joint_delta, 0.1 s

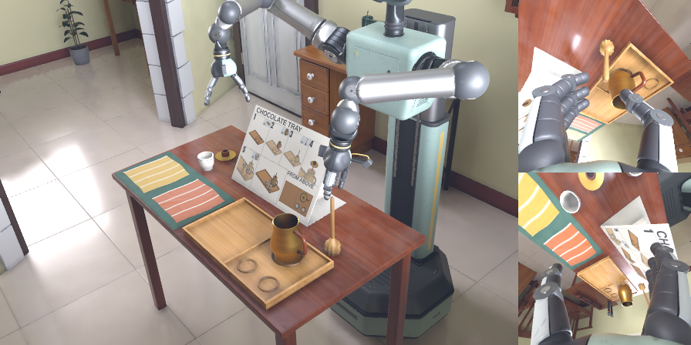R joints 149 55 -138 102 -78 34 -21, 511 -368 1079, 9 15 -98, -86 50 0, 126, tips 0 -75 145, 23 74 147, 0 74 147, -23 74 147. L joints 122 44 -116 102 -71 23 0, 558 220 999, 8 -17 -98, 86 52 -2, 46, tips 0 33 145, 23 -31 147, 0 -31 147, -23 -31 147. Torso joints 675. Base. Camera 1450 1164 1883, -48 -70 -53, -79 60 -8

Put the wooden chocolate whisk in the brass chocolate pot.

L487511496509509484498498t500499500i500501500m500501500r500501500 B500500500
